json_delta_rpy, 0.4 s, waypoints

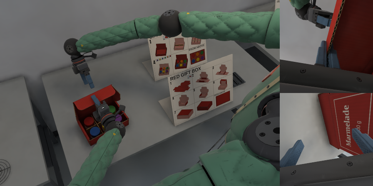R 871 110 165, -54 19 -82, -77 26 57, 110. L 751 184 216, 95 -32 1, 1 0 -100, 2. Base. Camera 227 562 1076, 34 -50 -80, -80 -60 4

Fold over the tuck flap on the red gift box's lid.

{"right": {"position": {"x": 0.3, "y": -0.1, "z": 0.3}}, "left": {"position": {"x": 0.9, "y": 0.1, "z": -5.8}, "rotation": {"roll": -3.7, "pitch": -11.2, "yaw": 0.8}, "grip": 0.00}}
